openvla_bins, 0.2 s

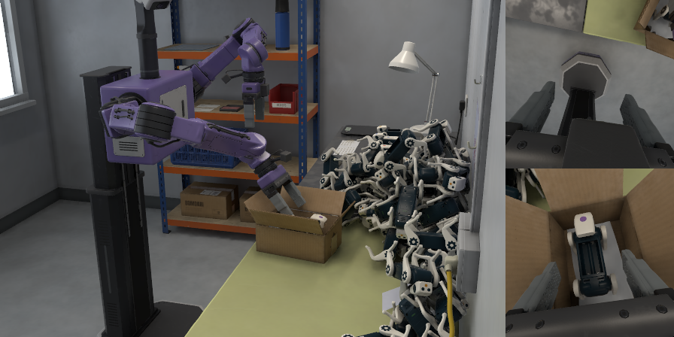R 117 111 1747, 58 82 -3, -45 29 -85, 86. L 7 -154 1929, 3 95 31, -31 30 -90, 94. Camera 1512, -3 -95 -31

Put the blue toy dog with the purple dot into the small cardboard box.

123 98 120 127 129 129 254 128 128 128 128 128 128 255
